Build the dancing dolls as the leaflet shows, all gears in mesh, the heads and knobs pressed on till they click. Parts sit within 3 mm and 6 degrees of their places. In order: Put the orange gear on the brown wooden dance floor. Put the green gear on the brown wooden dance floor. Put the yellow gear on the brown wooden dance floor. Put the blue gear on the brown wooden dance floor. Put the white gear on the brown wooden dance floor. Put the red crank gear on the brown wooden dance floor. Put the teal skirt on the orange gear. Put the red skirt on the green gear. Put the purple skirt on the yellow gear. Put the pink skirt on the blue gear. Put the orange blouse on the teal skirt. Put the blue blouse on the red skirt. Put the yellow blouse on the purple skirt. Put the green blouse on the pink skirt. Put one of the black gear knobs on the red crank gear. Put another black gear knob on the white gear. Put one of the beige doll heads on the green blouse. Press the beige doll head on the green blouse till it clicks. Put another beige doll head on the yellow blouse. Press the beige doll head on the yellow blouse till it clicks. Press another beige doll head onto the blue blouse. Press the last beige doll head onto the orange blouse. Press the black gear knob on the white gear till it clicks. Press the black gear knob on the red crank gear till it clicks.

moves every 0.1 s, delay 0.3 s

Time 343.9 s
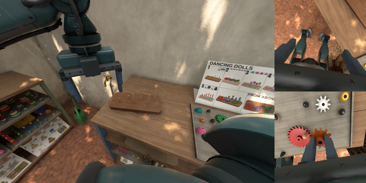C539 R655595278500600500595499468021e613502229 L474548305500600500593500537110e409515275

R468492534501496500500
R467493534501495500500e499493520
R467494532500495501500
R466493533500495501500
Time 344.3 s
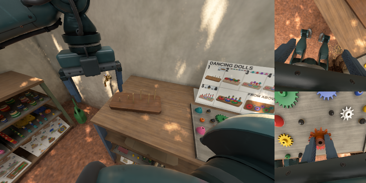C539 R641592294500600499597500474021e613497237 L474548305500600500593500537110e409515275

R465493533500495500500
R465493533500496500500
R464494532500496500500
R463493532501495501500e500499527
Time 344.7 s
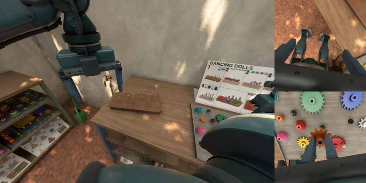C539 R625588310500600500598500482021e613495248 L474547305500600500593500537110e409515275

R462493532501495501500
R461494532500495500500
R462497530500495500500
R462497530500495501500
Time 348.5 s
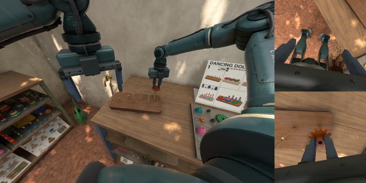C539 R534590370500600499599500511021e579506318 L474547305500600500593500537110e409515275

R501504501
R501504500
hold
hold
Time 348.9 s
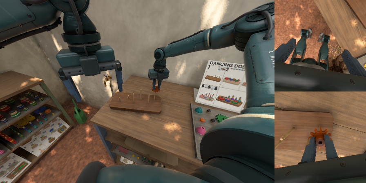C539 R534591370500600500599500512021e579506318 L474547305500600500593500537110e409515275

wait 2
R499501499
hold
R499502500
R499502500
R499502500
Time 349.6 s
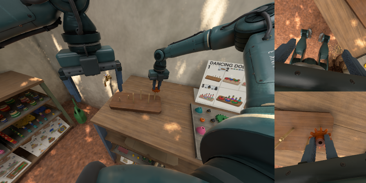C539 R534592370500600500599500512021e579506318 L474547305500600500593500537110e409515275

R500502500
R500502500
R500503500
R500504500
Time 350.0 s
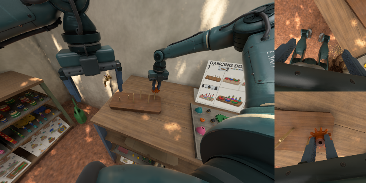C539 R534593370500600500599500512021e579507318 L474547305500600500593500537110e409515275

hold
R500502500
hold
hold
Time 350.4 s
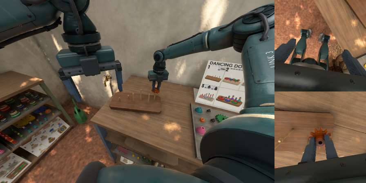C539 R534594370500600500599500512021e578507319 L474547305500600500593500537110e409515275

hold
R500503500
R501507500
R501511500
R501513500
R501514500
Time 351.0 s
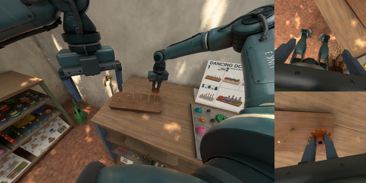C539 R534594370500600500599500512021e578507319 L474547305500600500593500537110e409515275

R500514500
R500513500
R500514500
R499513500
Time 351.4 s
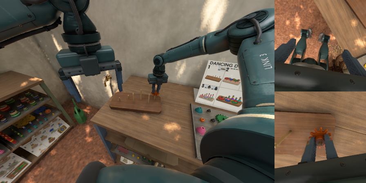C539 R534600370500600500599500512021e578510320 L474547305500600500593500537110e409515275

R499513500
R500512500
R500511500
R500510500
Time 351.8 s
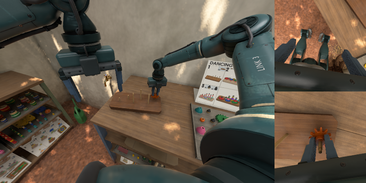C539 R534606370500600500599500512021e576513322 L474547305500600500593500537110e409515275

R501507500
R501505500
R500504500
R500503500
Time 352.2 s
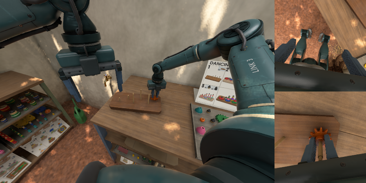C539 R534611370500600500599500512021e576515323 L474547305500600500593500537110e409515275

hold
hold
hold
R500500500500500500515
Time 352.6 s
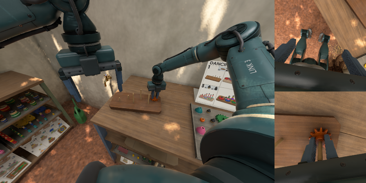C539 R534612370500600500599500512021e575515324 L474547305500600500593500537110e409515275

hold
hold
hold
hold
hold
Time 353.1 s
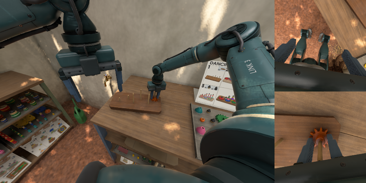C539 R534612370500600500599500512036e575515324 L474547305500600500593500537110e409515275

R500497500
R500493500500501500500
R500487501
R500482501500502500500
R500475500500502500500
R500470499500502500500
